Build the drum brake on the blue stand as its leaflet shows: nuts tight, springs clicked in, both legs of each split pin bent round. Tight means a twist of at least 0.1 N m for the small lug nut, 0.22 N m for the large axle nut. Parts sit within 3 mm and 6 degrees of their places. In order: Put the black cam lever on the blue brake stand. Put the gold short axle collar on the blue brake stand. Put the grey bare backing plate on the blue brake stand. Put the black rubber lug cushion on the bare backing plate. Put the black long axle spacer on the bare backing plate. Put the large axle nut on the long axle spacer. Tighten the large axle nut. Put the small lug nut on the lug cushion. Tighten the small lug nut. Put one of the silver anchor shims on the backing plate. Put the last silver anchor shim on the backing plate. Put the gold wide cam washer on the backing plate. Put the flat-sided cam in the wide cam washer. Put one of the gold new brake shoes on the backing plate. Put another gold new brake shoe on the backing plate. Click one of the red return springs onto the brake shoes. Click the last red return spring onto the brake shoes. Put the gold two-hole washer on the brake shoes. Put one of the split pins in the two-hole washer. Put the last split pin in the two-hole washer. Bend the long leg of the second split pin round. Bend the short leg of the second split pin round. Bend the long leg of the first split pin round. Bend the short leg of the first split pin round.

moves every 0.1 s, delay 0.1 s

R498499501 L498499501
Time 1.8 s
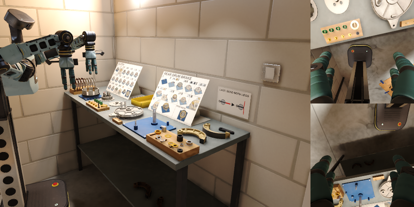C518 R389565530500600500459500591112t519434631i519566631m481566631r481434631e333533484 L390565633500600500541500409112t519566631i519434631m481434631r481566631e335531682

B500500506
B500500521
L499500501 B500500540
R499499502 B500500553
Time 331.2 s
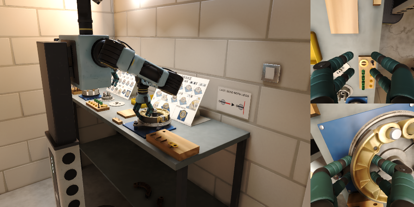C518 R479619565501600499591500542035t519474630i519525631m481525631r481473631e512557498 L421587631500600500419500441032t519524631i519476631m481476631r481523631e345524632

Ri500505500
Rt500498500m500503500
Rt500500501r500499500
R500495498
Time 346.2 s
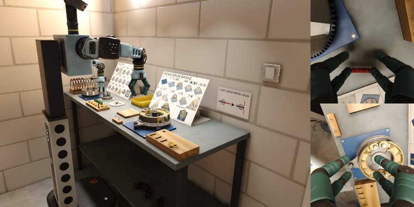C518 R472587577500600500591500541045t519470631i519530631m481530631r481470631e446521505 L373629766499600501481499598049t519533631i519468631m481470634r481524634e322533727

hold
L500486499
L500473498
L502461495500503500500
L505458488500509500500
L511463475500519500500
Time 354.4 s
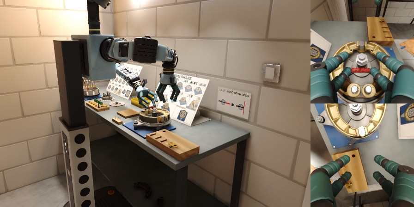C518 R513587543500600500591500541045t519470631i519530631m481530631r481470631e486520472 L489605579552548430420499440049t519533631i519468631m481470634r481524634e416561678

hold
hold
hold
L498502501
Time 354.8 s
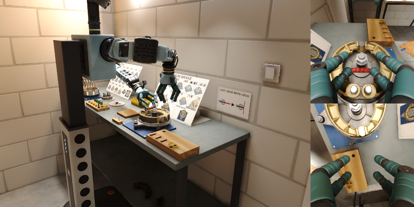C518 R513587543500600500591500541045t519470631i519530631m481530631r481470631e486520472 L489606579553548430420500440049t519533631i519468631m481470634r481524634e415562678

L497504502
L496506502500501500500
L495505503
L496504502
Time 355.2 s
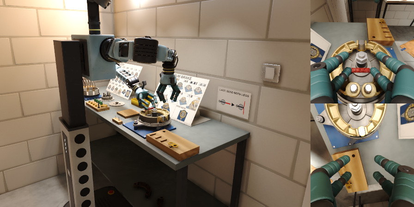C518 R513587543500600500591500541045t519470631i519530631m481530631r481470631e486520472 L488607580552547429420500440049t519533631i519468631m481470634r481524634e415562678

hold
hold
hold
hold
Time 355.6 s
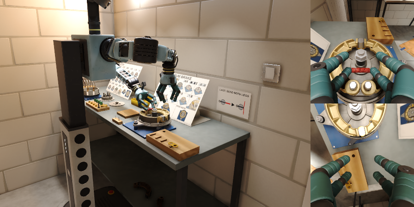C518 R513587543500600500591500541045t519470631i519530631m481530631r481470631e486520472 L488608580552548429420499441049t519533631i519468631m481470634r481524634e414562678

hold
hold
L498499501
hold
hold
hold
L498501501
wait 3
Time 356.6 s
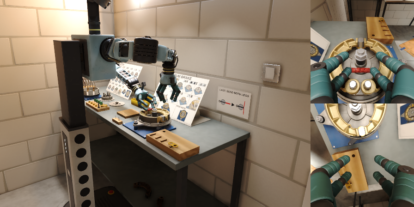C518 R513587543500600500591500541045t519470631i519530631m481530631r481470631e486520472 L488608580552548429420499441049t519533631i519468631m481470634r481524634e414562678

L499500500
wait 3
L498502501
L497504502
L496505503
L496505504
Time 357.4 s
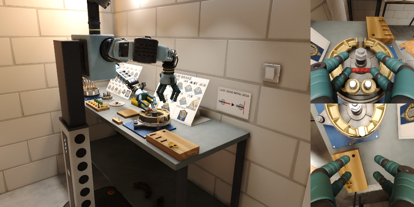C518 R513587543500600500591500541045t519470631i519530631m481530631r481470631e486520472 L487609580552548429420499441049t519533631i519468631m481470634r481524634e414562678

L495504505
L495503506
hold
L497501502
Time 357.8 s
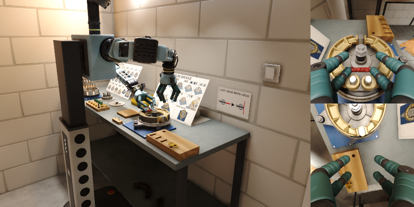C518 R513587543500600500591500541045t519470631i519530631m481530631r481470631e486520472 L486610582552548429420500441049t519533631i519468631m481470634r481524634e413562679

hold
hold
hold
hold
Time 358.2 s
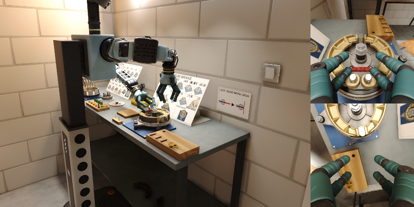C518 R513587543500600500591500541045t519470631i519530631m481530631r481470631e486520472 L486611582552547429420500441049t519533631i519468631m481470634r481524634e412562679

hold
L498500501
hold
hold
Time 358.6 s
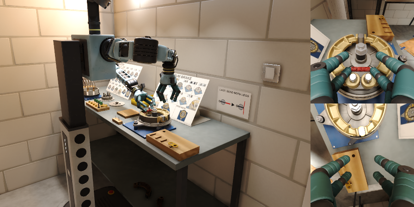C518 R513587543500600500591500541045t519470631i519530631m481530631r481470631e486520472 L486611582552547429420500441049t519533631i519468631m481470634r481524634e412562679

L498501500
L498502501
hold
L498503501
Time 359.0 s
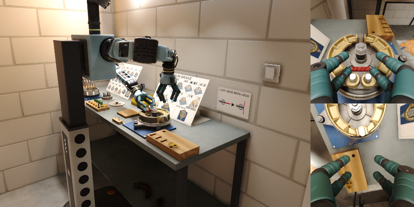C518 R513587543500600500591500541045t519470631i519530631m481530631r481470631e486520472 L486611582552547429419500441049t519533631i519468631m481470634r481524634e412562679

L498504501
L498505501
hold
L499499500
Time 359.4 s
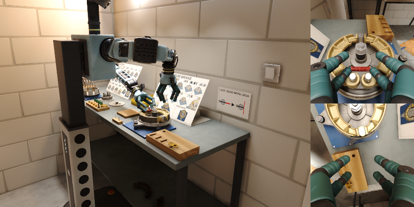C518 R512587543500600500591500541045t519470631i519530631m481530631r481470631e486520472 L486611582552547429419500441049t519533631i519468631m481470634r481524633e412562679

Lm500509499
hold
hold
hold
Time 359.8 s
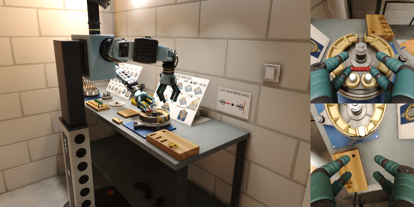C518 R513587543500600500591500541045t519470631i519530631m481530631r481470631e486520472 L486611582552548429420500441049t519533631i519468631m481470634r481524633e413562679

hold
L498497501
L498496501
L498495501
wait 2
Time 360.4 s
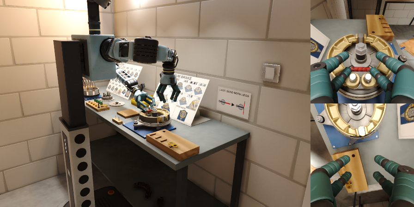C518 R513587543500600500591500541045t519470631i519530631m481530631r481470631e486520472 L486610582552548429420499441049t519533631i519468631m481470634r481523633e412562679

hold
Lr500492498
Lr500494499
Lr500496499
